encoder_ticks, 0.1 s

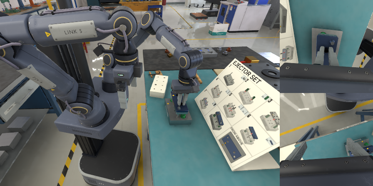R joints -18 -10 -1 103 -19 93 17, 302 -243 280, 0 0 -100, 0 100 0, 110. L joints -23 52 21 69 -33 77 156, 500 -61 114, 0 0 -100, -97 -26 0, 11. Torso joints 480. Base. Camera 433 -616 589, -19 76 -62, 97 22 -2
1844,1931,2038,3220,1828,3109,2241,110,1786,2643,2285,2838,1672,2919,3819,11,480,0,0,2048

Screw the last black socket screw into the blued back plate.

1844,1931,2038,3220,1828,3109,2241,110,1787,2645,2284,2842,1671,2914,3819,0,480,0,0,2048
